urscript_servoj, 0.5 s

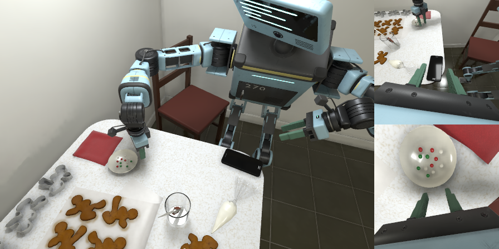R joints 125 61 -93 82 90 -87 -114, 571 -443 33, 0 0 -100, -71 -71 0, 42. L joints 129 50 -80 118 -62 54 -41, 458 56 209, 0 -77 -64, -97 16 -20, 50. Torso joints 275. Camera 1030 -127 722, -68 -19 -70, -30 95 4
servoj([2.1833, 1.0594, -1.6295, 1.4350, 1.5758, -1.5112, -1.9829]) # right
rq_move(157) # right
servoj([2.2492, 0.8675, -1.3893, 2.0538, -1.0764, 0.9413, -0.7119]) # left
rq_move(138) # left
set_torso([0.275])

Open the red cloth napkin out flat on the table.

servoj([2.2394, 1.0069, -1.6406, 1.1259, 1.5750, -1.5359, -2.2477]) # right
servoj([2.2503, 0.8683, -1.3886, 2.0553, -1.0765, 0.9416, -0.7106]) # left
